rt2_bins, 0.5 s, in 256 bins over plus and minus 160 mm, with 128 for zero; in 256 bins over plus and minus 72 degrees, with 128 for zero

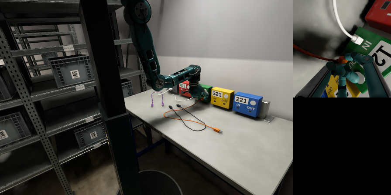R 506 3 49, 64 10 -76, 75 11 65, 24, tips 0 29 107, 14 8 149, -13 8 150. Base. Camera -217 -687 479, 37 85 -38, 90 -43 -10

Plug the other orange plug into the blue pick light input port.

0 128 128 128 128 128 128 187 128 128 127 138 134 132 118 134 132 128 128 128
